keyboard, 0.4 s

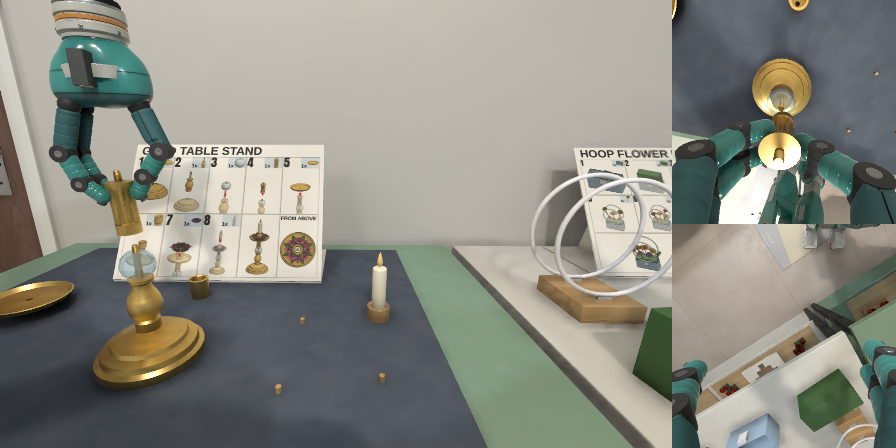R 422 -24 19, 0 100 0, -85 0 52, 126, tips 0 -75 146, 12 74 147, -12 74 147. L -239 55 355, 1 100 0, 99 -1 15, 15, tips 0 15 144, 12 -16 146, -12 -17 146. Base. Camera 289, 0 26 96, 100 0 0

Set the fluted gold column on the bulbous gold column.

L> a2 f5 s1 q1 x15
